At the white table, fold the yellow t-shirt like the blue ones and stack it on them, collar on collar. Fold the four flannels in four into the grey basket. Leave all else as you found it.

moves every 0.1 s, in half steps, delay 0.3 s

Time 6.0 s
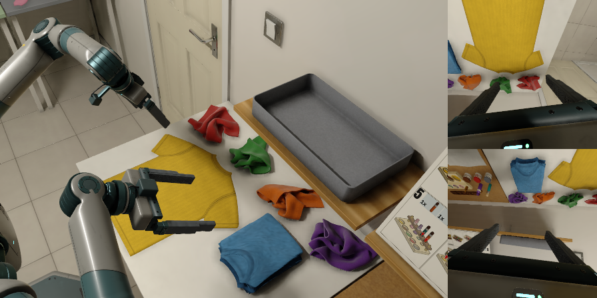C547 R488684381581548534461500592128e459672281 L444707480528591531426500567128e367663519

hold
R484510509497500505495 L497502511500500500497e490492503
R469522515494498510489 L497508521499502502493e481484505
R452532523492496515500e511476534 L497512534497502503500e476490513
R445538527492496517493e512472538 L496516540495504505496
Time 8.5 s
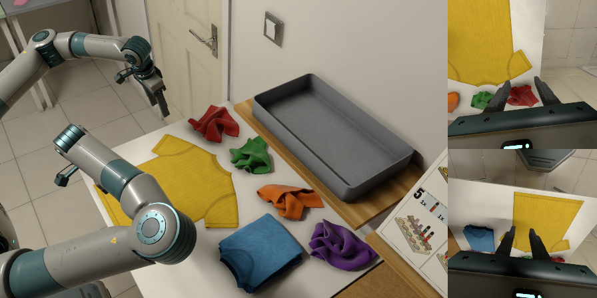C547 R429730420523596513447501585038e472663352 L443735517513598512437499578066e354681532

R407546600495500512500e460530637 L497548519494506508500
R407544602494500510500e455532632 L496548516494506508494
R412542598496500509500 L497548511494506508500
R417540593496500509500 L496546507494506508494
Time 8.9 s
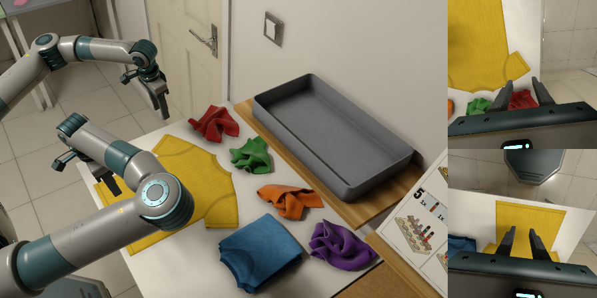C547 R415739434514599508446501584038e467667375 L443743521508599507440499580053e355686533

R425540584498500509500 L497544505494506508500
R433540576498500509500 L498542501493506506497
R444542563498500509500 L498540501495504505500
R455544549496500507500 L498540499497504505500
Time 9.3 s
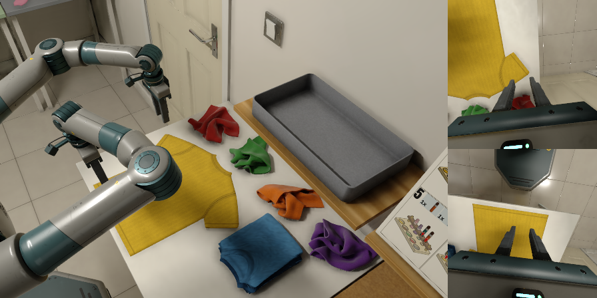C547 R399747453507600504446501584038e458673396 L442752524503600503444500583041e356690533

R466544536496500507500 L498538499
R476544525498500507500 L499536498
R483546515500500506500 L499536496
R491548505 L499534496
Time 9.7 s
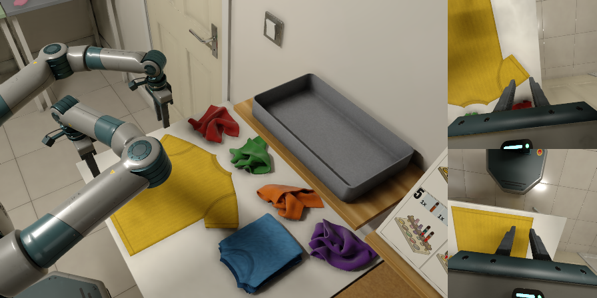C547 R391754462504600501446501584038e452680406 L442759524500600500445500584038e358694532

R496552501 L499532496
R499552498 L499528498
R499538498 L499518498
hold
